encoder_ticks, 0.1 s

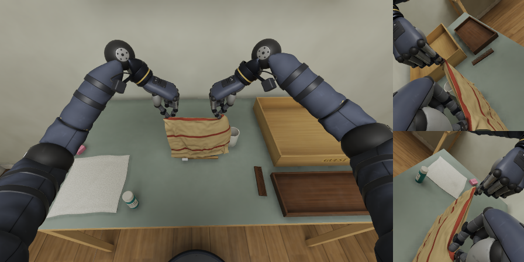R joints 71 31 -58 84 97 -84 -46, 551 -81 278, 0 0 -100, -6 100 0, 0, tips 8 47 121, 21 51 123, 7 45 63, -10 43 56, -22 42 51. L joints 59 25 -38 87 -97 96 137, 546 93 279, 0 0 -100, 1 100 0, 0, tips 15 -41 123, 17 -54 124, 7 -45 63, -10 -43 56, -22 -42 51. Torso joints 804. Base. Head 0 49. Camera 128 0 673, 66 0 -75, 0 -100 0
2854,2396,1390,2998,3152,1096,1528,0,8,47,121,21,51,123,7,45,63,-10,43,56,-22,42,51,2723,2330,1620,3032,947,3140,3609,0,15,-41,123,17,-54,124,7,-45,63,-10,-43,56,-22,-42,51,804,0,0,2048,2048,2602

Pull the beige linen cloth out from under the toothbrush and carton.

2854,2396,1390,2998,3152,1095,1528,0,17,59,115,19,37,116,7,45,63,-11,42,56,-21,41,52,2723,2330,1621,3032,947,3141,3609,0,17,-58,115,20,-36,116,7,-45,63,-10,-44,56,-21,-41,51,804,0,0,2048,2048,2602
